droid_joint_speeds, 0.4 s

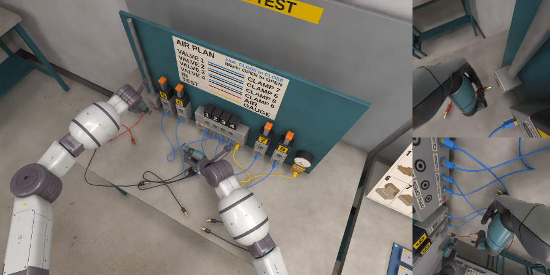R joints 96 14 -67 82 81 -53 156, 827 270 936, 19 98 -4, 0 -4 -100, 8, tips 24 38 133, 26 79 136, 9 54 93. L joints 111 50 -80 60 63 -79 108, 931 558 870, 25 -33 -91, 0 -94 34, 0, tips 25 -44 133, 27 -70 136, 9 -56 78. Torso joints 380. Base. Camera 469 -84 1949, 40 25 -88, 49 -87 -3

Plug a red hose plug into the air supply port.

[0.00, 0.00, 0.00, 0.01, 0.00, 0.00, 0.01, 0.93, 0.000, 0.000, 0.000, 0.000, 0.000, 0.000, 0.000, 0.000, 0.000, 0.01, -0.08, 0.01, -0.16, -0.01, 0.02, -0.06, 1.00, 0.000, 0.000, 0.000, 0.000, 0.000, 0.000, 0.000, 0.000, 0.000, 0.000, 0.000, 0.000, 0.000]
